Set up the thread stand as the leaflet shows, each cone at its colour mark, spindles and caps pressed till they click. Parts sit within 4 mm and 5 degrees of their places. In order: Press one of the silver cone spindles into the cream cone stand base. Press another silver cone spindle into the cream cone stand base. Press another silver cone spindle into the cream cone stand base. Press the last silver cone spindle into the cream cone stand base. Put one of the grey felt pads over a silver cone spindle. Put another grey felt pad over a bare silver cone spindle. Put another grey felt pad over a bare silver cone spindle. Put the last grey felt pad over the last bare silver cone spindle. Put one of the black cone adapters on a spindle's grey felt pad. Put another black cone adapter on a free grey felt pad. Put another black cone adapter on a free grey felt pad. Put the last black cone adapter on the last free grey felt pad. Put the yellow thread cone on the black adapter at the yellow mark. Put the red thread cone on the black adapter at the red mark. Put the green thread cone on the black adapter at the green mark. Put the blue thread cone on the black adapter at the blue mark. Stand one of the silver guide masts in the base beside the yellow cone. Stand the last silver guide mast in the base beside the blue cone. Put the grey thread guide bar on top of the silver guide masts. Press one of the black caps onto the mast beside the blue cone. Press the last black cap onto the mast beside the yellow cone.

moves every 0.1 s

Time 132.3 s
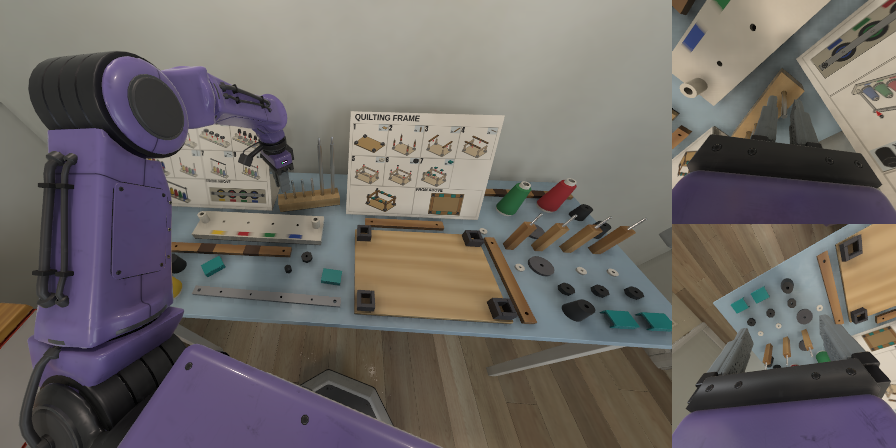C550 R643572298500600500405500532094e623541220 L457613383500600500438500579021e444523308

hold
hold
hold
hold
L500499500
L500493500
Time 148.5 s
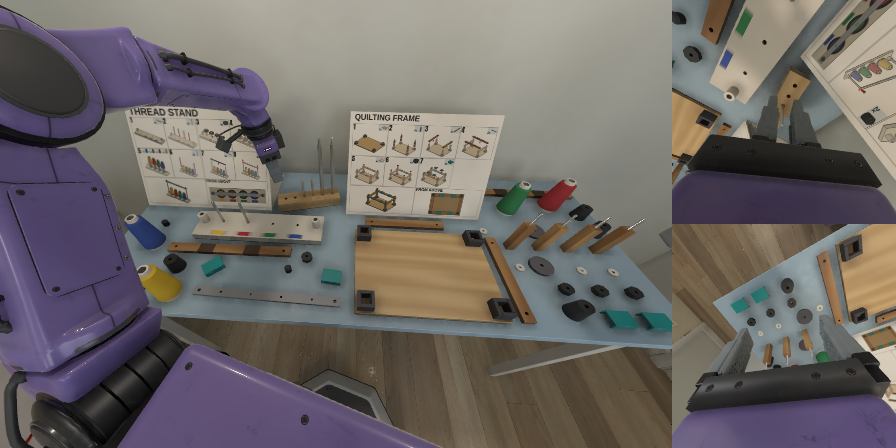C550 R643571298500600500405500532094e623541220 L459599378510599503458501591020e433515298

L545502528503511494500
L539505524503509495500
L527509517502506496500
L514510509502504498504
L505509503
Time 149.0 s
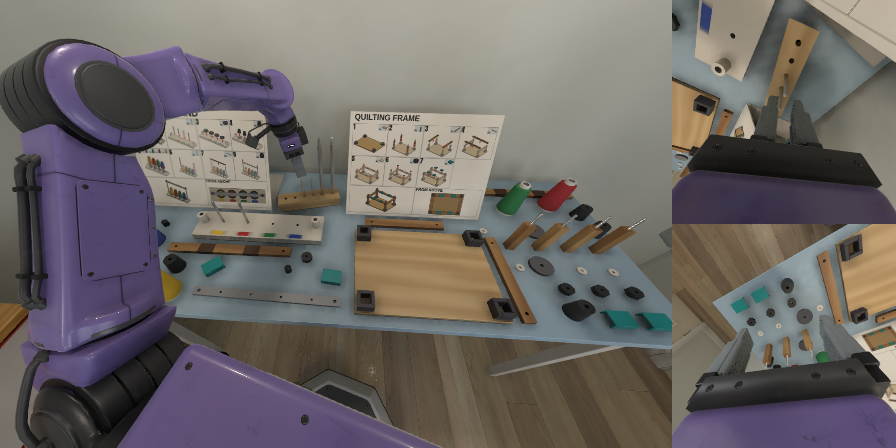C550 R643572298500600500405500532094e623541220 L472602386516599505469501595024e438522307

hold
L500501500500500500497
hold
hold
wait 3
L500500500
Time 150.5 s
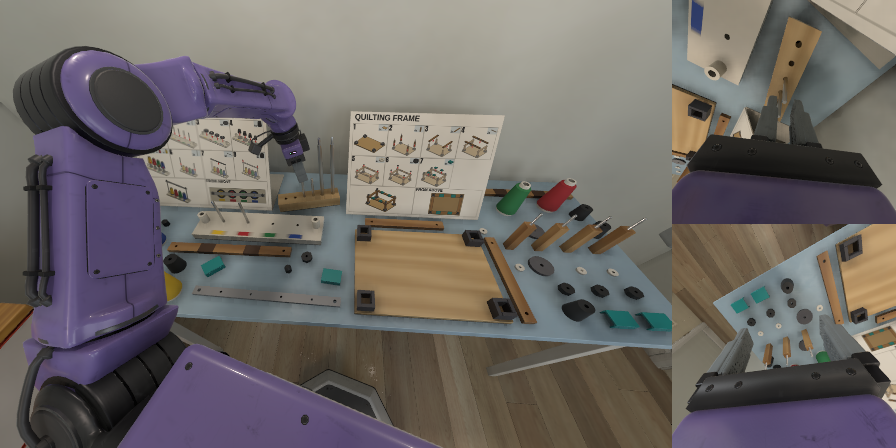C550 R643571298500600500405500532094e623541220 L473606386516599505469500595021e439524309

L499519500
L500514500
L500509499
L500504500
hold
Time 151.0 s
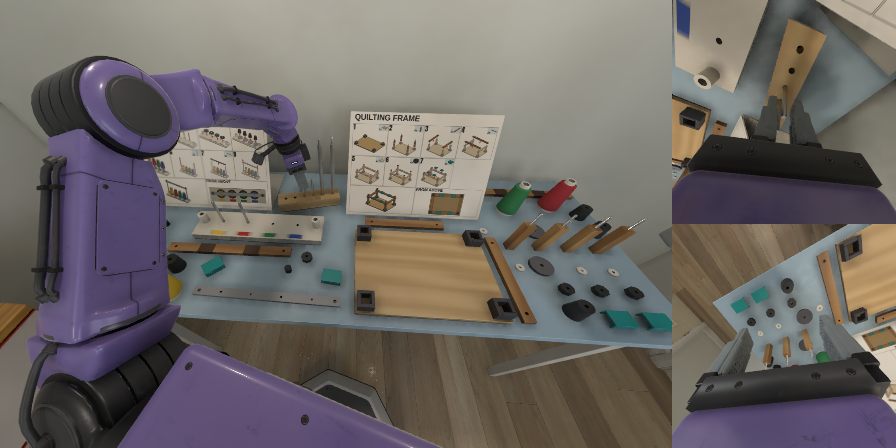C550 R643572298500600500405500532094e623541220 L473613386516599505469501595021e439526310

hold
L500500500501500500479
hold
L500500500500500500500
hold
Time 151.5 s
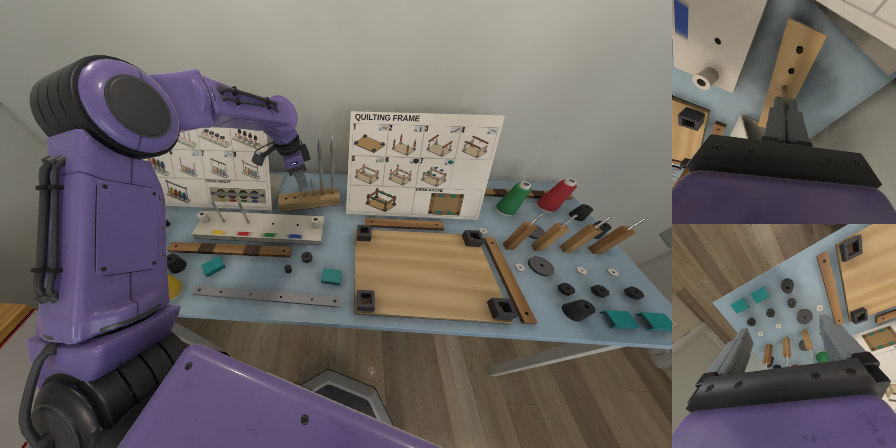C550 R643572298500600500405500532094e623541220 L472613386516599506469500595006e439526310

L500499500
L500492500
L500484500
L500471499
L498463497
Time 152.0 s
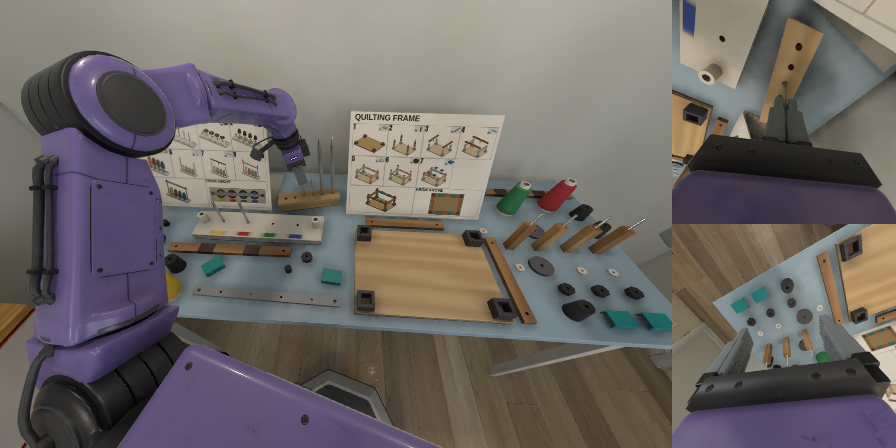C550 R643572298500600500405500532094e623540220 L472610386516599505469500595006e439524309

L492465489
L483476479
L473491467
L465501458
L461507452
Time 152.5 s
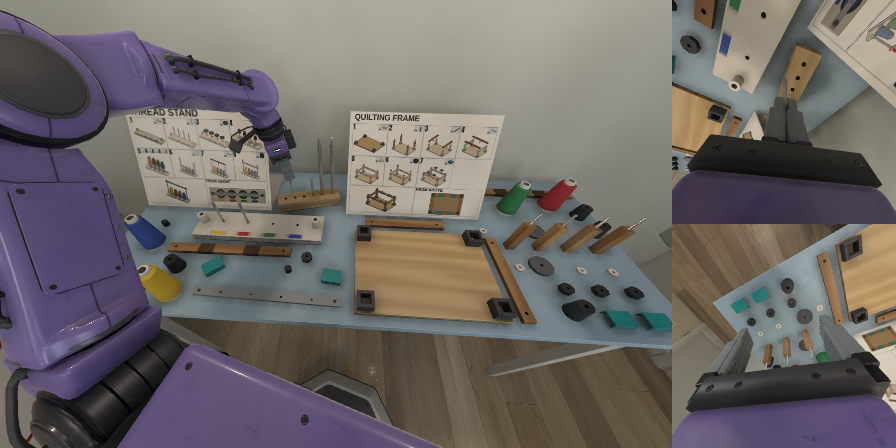C550 R643572298500600500405500532094e623540220 L464599376517598506469500595006e430515298

L461510452
L468514460
L477517471
L488517484
L495514494
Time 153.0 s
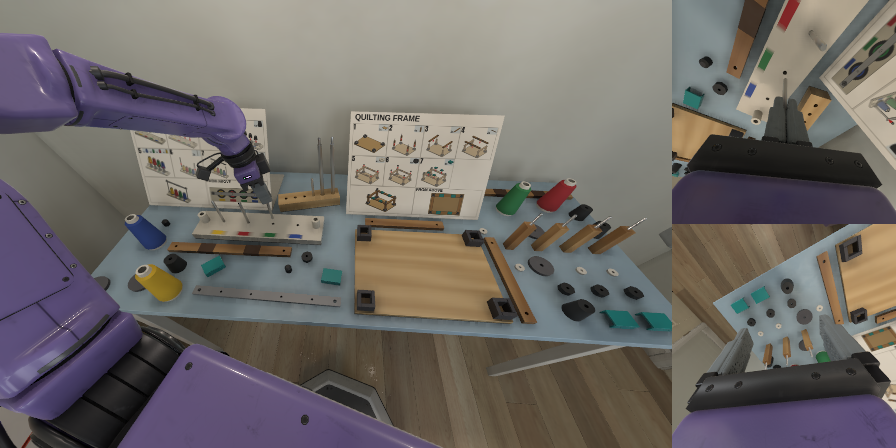C550 R643571298500600500405500532094e623541220 L451605360517598505469500595006e420511286

L498509499
hold
hold
hold
hold
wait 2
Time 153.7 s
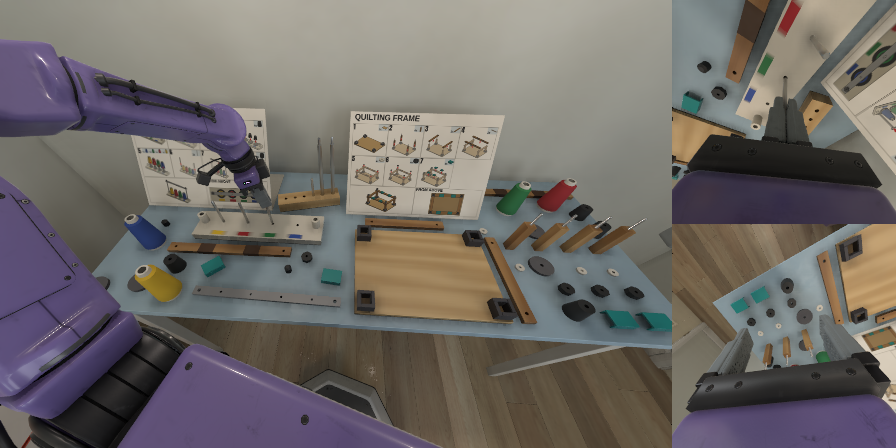C550 R643572298500600500405500532094e623541220 L451607359516599505469500595006e420511287

hold
L500501499
L501503499
L501505500
L500506500
L500506500
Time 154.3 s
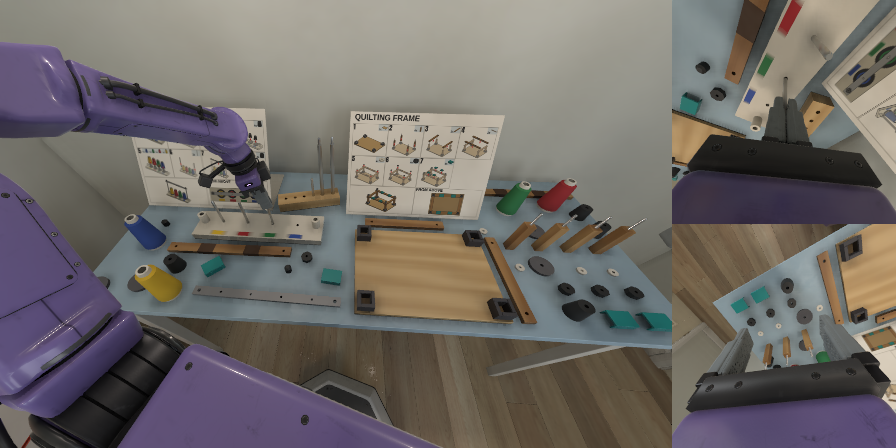C550 R643572298500600500405500532094e623541220 L451609359516599505469500595006e420511288

L499507499
L500507500
L500507500
L500506500
L500506500
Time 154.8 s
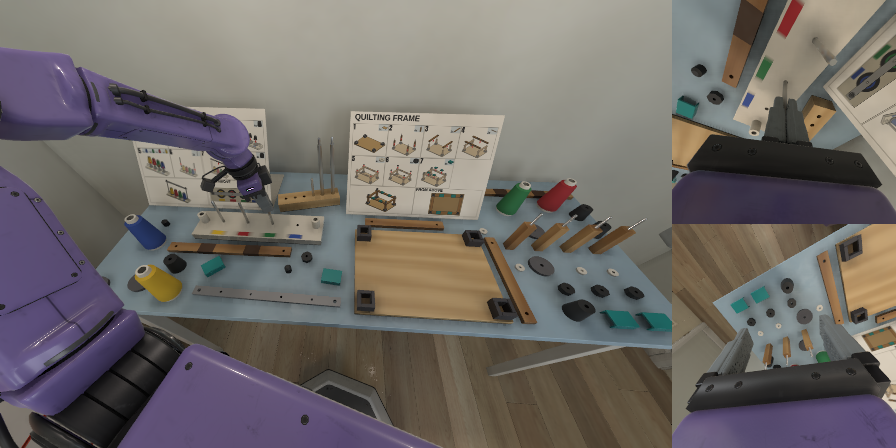C550 R643572298500600500405500532094e623541220 L451612359516599505469500595006e420512289

L500506500
L500505500
hold
hold
L500501501
hold
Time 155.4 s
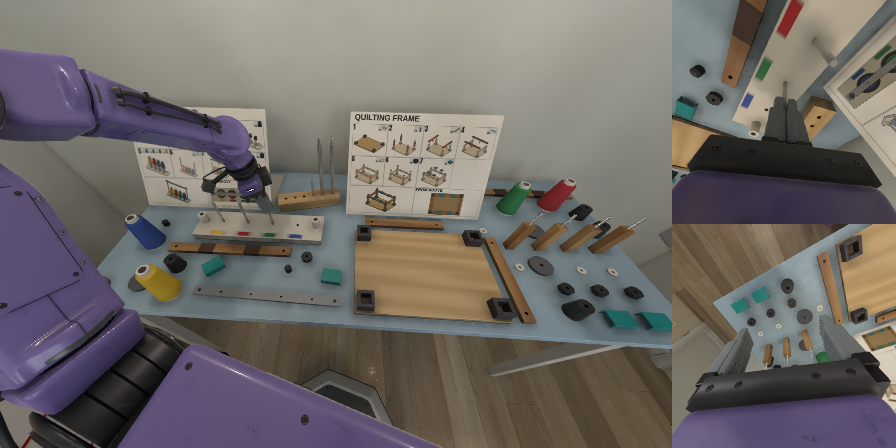C550 R643572298500600500405500532094e623541220 L451613360516599505469500595006e420512290

hold
hold
hold
L500500500
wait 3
L500500500500500500514
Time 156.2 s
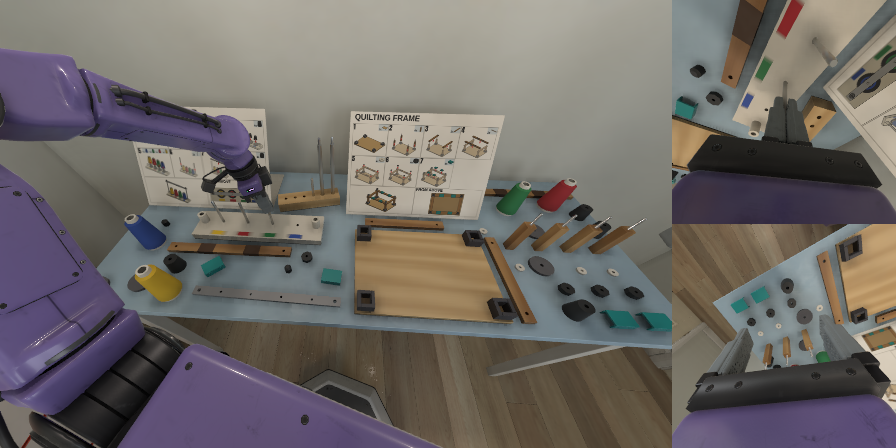C550 R643571298500600500405500532094e623541220 L451613359516599505469500595006e420512290

L500500500500500500513
hold
hold
L500498500
L500492500
L500482500
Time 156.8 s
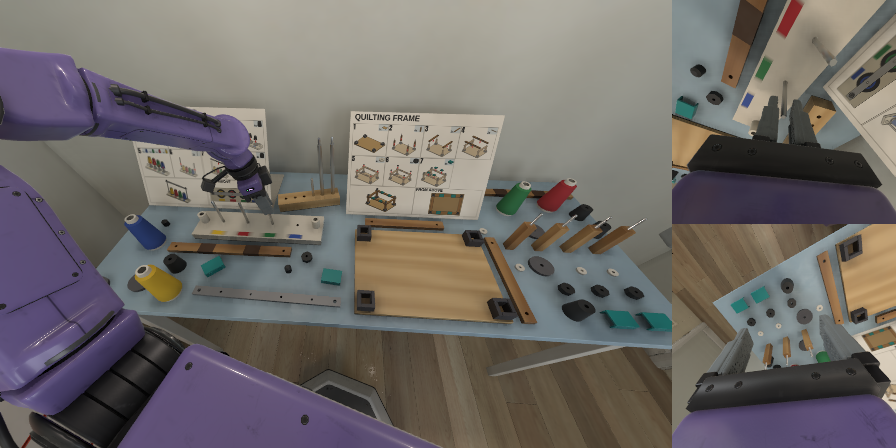C550 R643571298500600500405500532094e623541220 L451612359516599505469500595019e420512289

L502468501500500499500
L507463506501501497500
L518469517501503494500
L529481528502505491504
L539493537503506488500
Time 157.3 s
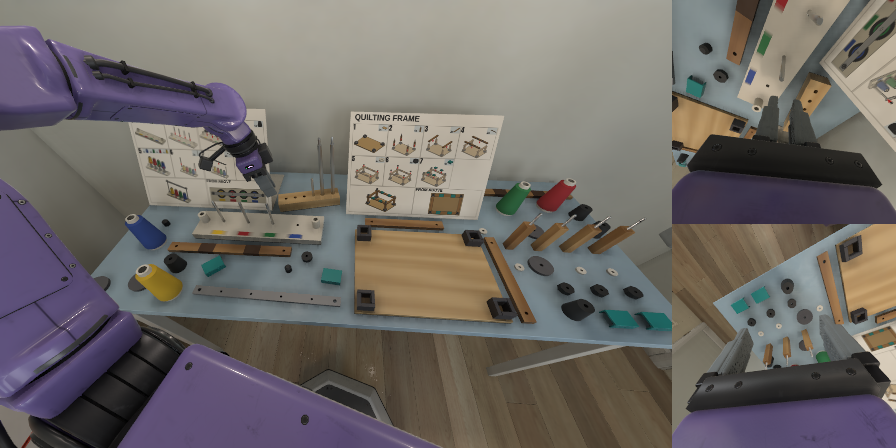C550 R643571298500600500405500532094e623541220 L455599363521598506471500596019e420512289

L544498542503507486500
L546500543504507484500
L544501541504507485500
L539504536504506486500
L530508529503505489500
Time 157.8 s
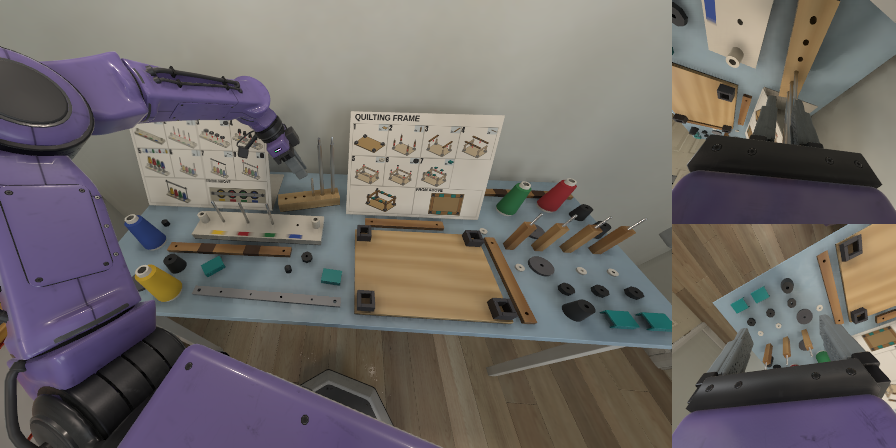C550 R643571298500600500405500532094e623541220 L476598383544590507483501598023e422524305

L518510518502503493503
L508509508
L503506502501500499496
L501502500
hold
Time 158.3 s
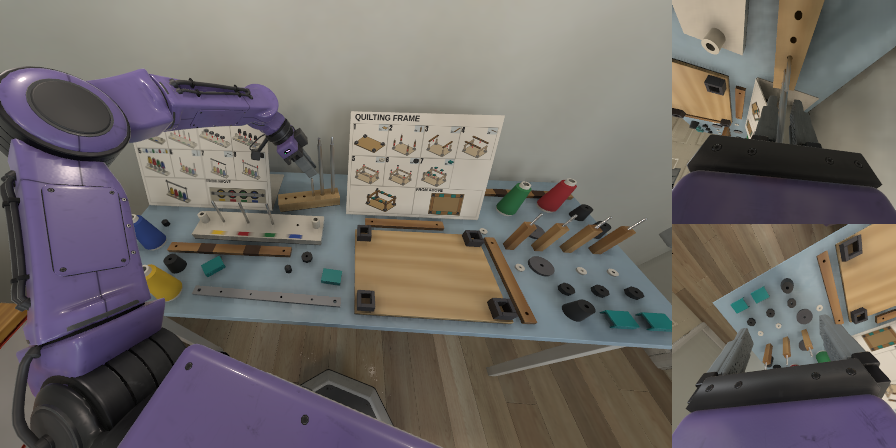C550 R643571298500600500405500532094e623541220 L481602388549587507485501599020e423529310

hold
hold
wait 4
L500504500
L500509499
L500516499
